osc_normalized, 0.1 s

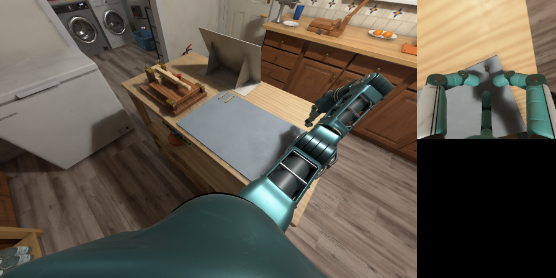R 603 -367 76, 0 0 -100, -100 -6 0, 28, tips 0 -23 137, 19 11 136, -19 11 137. Base. Head 11 54. Camera 102 14 542, 58 11 -81, 19 -98 0

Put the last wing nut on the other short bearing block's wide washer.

[-0.006, -0.002, -0.101, 0.000, 0.000, 0.000, 0.62, 0.000, 0.000, 0.000, 0.000, 0.000, 0.000, 0.000, 0.000, 0.000, 0.000, 0.000, 0.000, 0.000, 0.000]
